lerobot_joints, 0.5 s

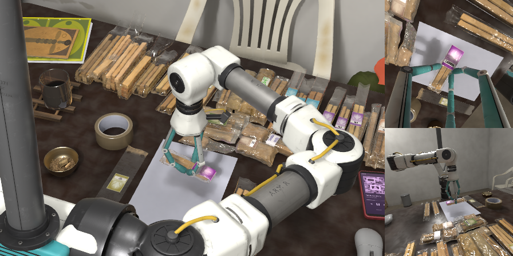R joints 90 33 -86 94 -97 90 68, 544 -60 803, 1 0 -100, -99 13 -1, 22, tips 0 -29 199, 6 10 196, -5 10 196. Torso joints 255. Camera -402 -393 1899, 68 24 -69, 34 -94 2
{"j1.pos": 89.6, "j2.pos": 32.9, "j3.pos": -86.4, "j4.pos": 94.0, "j5.pos": -96.9, "j6.pos": 89.7, "j7.pos": 68.3, "grip.pos": 13, "thumb_x.pos": 0.0, "thumb_y.pos": -29.0, "thumb_z.pos": 199.0, "index_x.pos": 6.1, "index_y.pos": 10.3, "index_z.pos": 195.9, "middle_x.pos": -5.1, "middle_y.pos": 10.4, "middle_z.pos": 195.6, "t1.pos": 255.3}

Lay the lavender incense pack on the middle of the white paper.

{"j1.pos": 85.7, "j2.pos": 33.8, "j3.pos": -88.2, "j4.pos": 97.7, "j5.pos": -100.0, "j6.pos": 86.9, "j7.pos": 71.5, "grip.pos": 4, "thumb_x.pos": 0.0, "thumb_y.pos": -10.7, "thumb_z.pos": 194.7, "index_x.pos": -0.4, "index_y.pos": -0.4, "index_z.pos": 192.4, "middle_x.pos": 0.9, "middle_y.pos": -1.6, "middle_z.pos": 191.6, "t1.pos": 255.3}
